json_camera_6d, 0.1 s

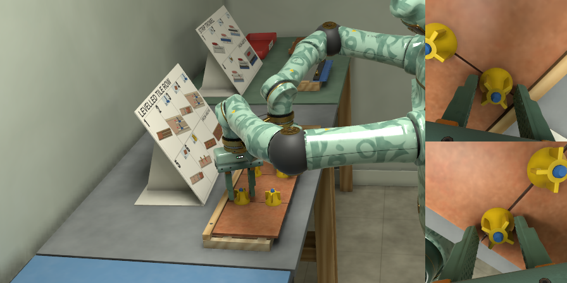R 188 66 1742, 10 92 38, -60 -25 76, 42. L 71 126 1628, 10 92 38, -98 16 -13, 42. Base. Camera 799, -10 -92 -38
{"right": {"position": [0.188, 0.066, 1.742], "rotation": [-0.791, 0.310, -0.527, -0.603, -0.250, 0.757], "gripper": 0.042}, "left": {"position": [0.071, 0.126, 1.628], "rotation": [0.182, 0.355, -0.917, -0.978, 0.159, -0.133], "gripper": 0.042}, "base": [0.000, 0.000, 0.000]}

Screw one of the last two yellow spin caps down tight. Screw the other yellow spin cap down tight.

{"right": {"position": [0.188, 0.066, 1.743], "rotation": [-0.770, 0.319, -0.553, -0.630, -0.239, 0.739], "gripper": 0.042}, "left": {"position": [0.071, 0.126, 1.629], "rotation": [0.218, 0.348, -0.912, -0.971, 0.175, -0.165], "gripper": 0.042}, "base": [0.000, 0.000, 0.000]}
